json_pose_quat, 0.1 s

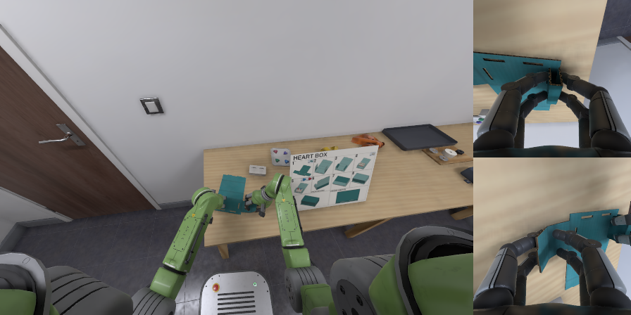R 433 -94 20, 8 39 -92, 20 89 40, 6, tips 18 -14 147, 18 8 144, -18 15 147, -18 -15 147. L 466 75 26, 42 -6 -91, 15 99 0, 13, tips 18 17 146, 18 -12 146, -18 -14 145, -18 15 146. Base. Head -3 49. Camera 108 -5 774, 65 -4 -76, -6 -100 0
{"right": {"position": [0.433, -0.094, 0.020], "rotation": [0.020, 0.109, 0.973, 0.202], "gripper": 0.006, "thumb": [0.018, -0.014, 0.147], "index": [0.018, 0.008, 0.144], "middle": [-0.018, 0.015, 0.147], "ring": [-0.018, -0.015, 0.147]}, "left": {"position": [0.466, 0.075, 0.026], "rotation": [0.215, 0.072, 0.974, -0.015], "gripper": 0.013, "thumb": [0.018, 0.017, 0.146], "index": [0.018, -0.012, 0.146], "middle": [-0.018, -0.014, 0.145], "ring": [-0.018, 0.015, 0.146]}, "base": [0.000, 0.000, 0.000], "head": [-0.059, 0.859]}

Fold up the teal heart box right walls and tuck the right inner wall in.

{"right": {"position": [0.433, -0.091, 0.015], "rotation": [0.010, 0.110, 0.989, 0.098], "gripper": 0.015, "index": [0.018, 0.017, 0.148], "middle": [-0.018, 0.014, 0.147], "ring": [-0.018, -0.014, 0.147]}, "left": {"position": [0.466, 0.074, 0.026], "rotation": [0.215, 0.073, 0.974, -0.015], "gripper": 0.000, "thumb": [0.018, 0.008, 0.142], "index": [0.018, 0.003, 0.139], "middle": [-0.018, 0.004, 0.138], "ring": [-0.018, -0.008, 0.135]}}
